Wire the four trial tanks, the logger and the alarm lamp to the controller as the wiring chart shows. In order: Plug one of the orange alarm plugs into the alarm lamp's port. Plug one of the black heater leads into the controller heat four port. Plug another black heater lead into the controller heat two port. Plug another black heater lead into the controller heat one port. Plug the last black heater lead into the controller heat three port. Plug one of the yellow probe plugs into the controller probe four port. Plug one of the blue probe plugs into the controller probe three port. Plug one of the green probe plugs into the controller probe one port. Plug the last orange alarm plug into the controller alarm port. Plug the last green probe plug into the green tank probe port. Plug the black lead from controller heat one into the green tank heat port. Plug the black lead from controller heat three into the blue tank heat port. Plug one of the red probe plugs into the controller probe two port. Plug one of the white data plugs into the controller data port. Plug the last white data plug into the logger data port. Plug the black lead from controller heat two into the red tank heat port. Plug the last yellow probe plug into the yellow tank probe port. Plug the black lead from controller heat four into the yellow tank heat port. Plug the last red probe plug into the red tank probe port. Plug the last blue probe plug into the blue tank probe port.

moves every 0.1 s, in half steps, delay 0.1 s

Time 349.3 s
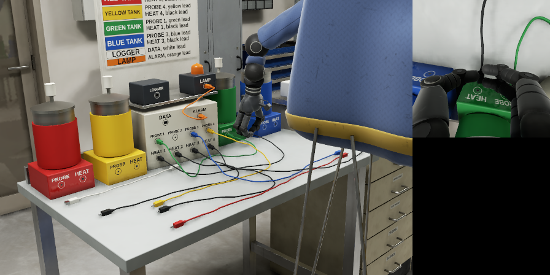C517 R540634709493598520430510429004t500485659i515510660m485513661e630486663

hold
R498496500
R496496502
R496496504
R496496506502500502500
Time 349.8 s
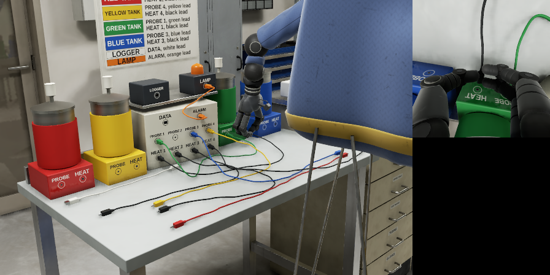C517 R539634710493598520430510429004t500485659i515510660m485513661e630486663

R496496506504500502500
R496496506504500502500
R494494504
R494494504502500502500
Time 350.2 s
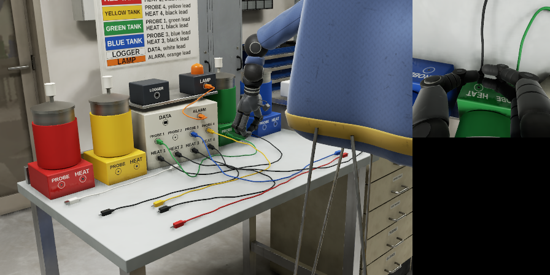C517 R538634712492597522430510429004t500485659i515510660m485513661e629486663

R496496504
R498496502
R496496502
R496496502
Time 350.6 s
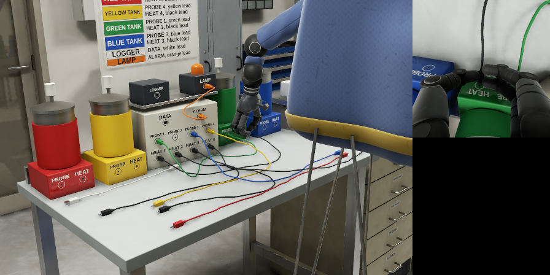C517 R537634713491597522430510430004t500485659i515510660m485513661e629486663

R496496500
R498496500
hold
hold
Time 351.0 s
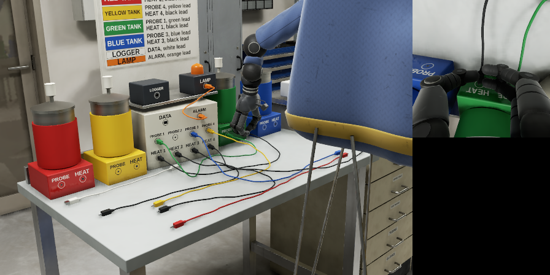C517 R537634714491597523430510429004t500485659i515510660m485513661e628487663

R500496498
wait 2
Rt500511493i500491495m500489494
Rt500514492i500489494m500486493
Rt500514491m500486492
R498496500t500515491
R498496502i500488493
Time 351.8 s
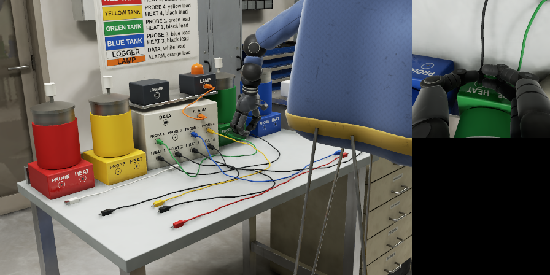C517 R536634714491597523430510429004t500485659i515510660m485513661e628487663

R496496502
R496496504
R496496504
R494496504
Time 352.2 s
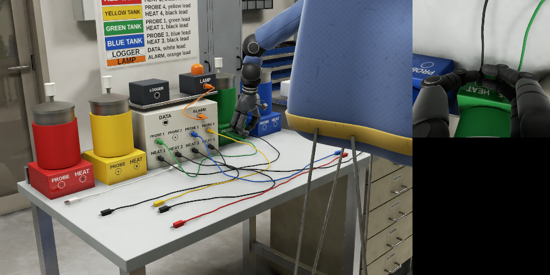C517 R536634714491597522430510429004t500485659i515510660m485513661e628487663

R494496506
R492496506
R492496506
R494494504
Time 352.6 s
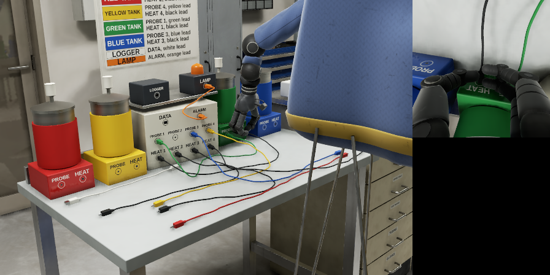C517 R535634715491597522430510429004t500485659i515510660m485513661e627487663

R494494502
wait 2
R496494502t500512493i500490495m500488494
Rt500509495i500493496m500490495
R498494500t500507496i500494497m500492496
R498494498t500506497i500495498m500493497
Rt500505497i500496498
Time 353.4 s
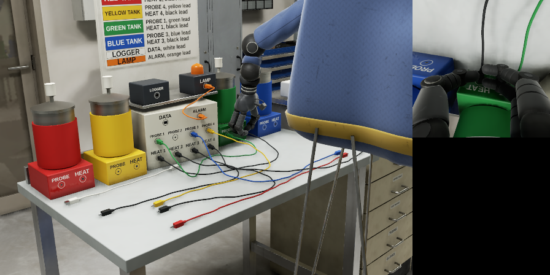C517 R535634715491597522430510429004t500485659i515510660m485513661e626487663

Ri500497498m500494497
Rt500504498
Rm500495498
R500494498t500503498i500497499
R502494496i500498499
hold
R504496494
hold
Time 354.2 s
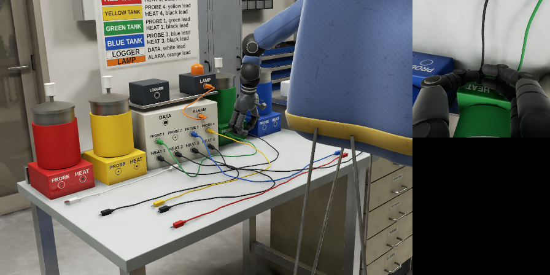C517 R535633715491597523430510429004t500484659i515510661m485512662e627487663

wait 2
Rt500502499i500499499m500497498
Rt500499499i500503499m500501498
Rt500495500i500508500m500506498
Rt500494500i500510500m500508499
Rt500495500i500507500
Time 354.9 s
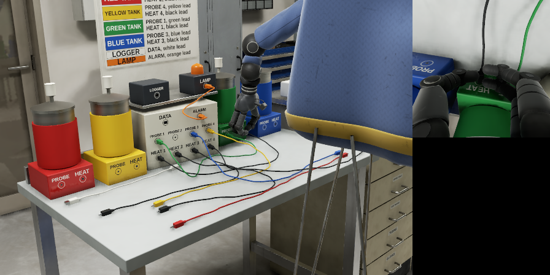C517 R536633715491597523430510429007t500483659i515513660m485514660e627487663

hold
hold
Rm500500499
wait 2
R500494498
R500492496
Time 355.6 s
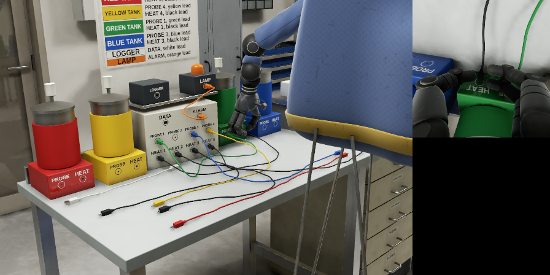C517 R536633715491597523430510430019t500478659i515520660m485520660e627487663

R500486492
R502480490
R508472486e506488500
R512468482
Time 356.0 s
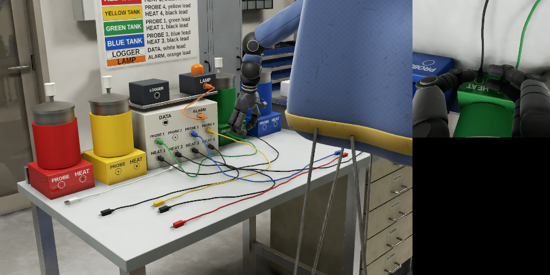C517 R536631714491597523430510430019t500478659i515520660m485520660e629486663

R521460474500504500500
R533452465500512500500
R547444457498516500500
R557444449498518500500
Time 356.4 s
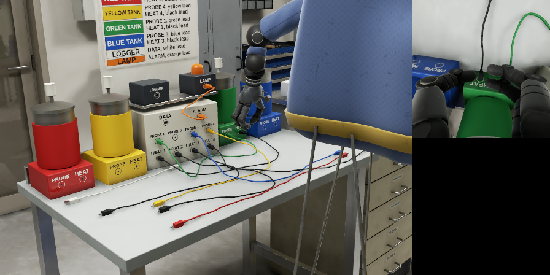C517 R540623709492597523427510432019t500478659i515520660m485520660e636482662

R563454449498522500500
R565476453498526500500e554494487
R563492459498528500500
R563498463498532502500
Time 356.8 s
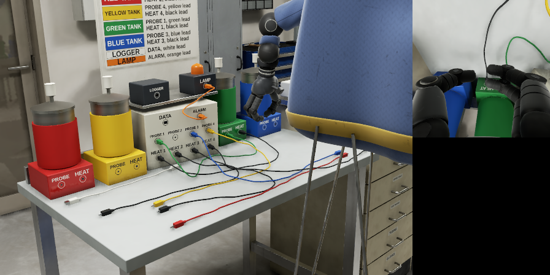C517 R554615699495597523417509445019t500478659i515520660m485520660e652479659

R567500467498532502500
R571498473498532500500
R574498475498532500500e548502483
R576500476498532502500
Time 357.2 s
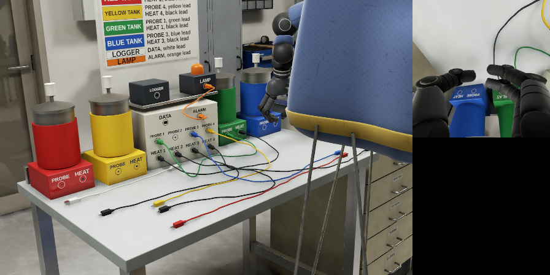C517 R568615692499597523406507466019t500478659i515520660m485520660e664480655

R578500478498532502500
R582500478498532500500
R580500480498532500500
R582502480498534500500
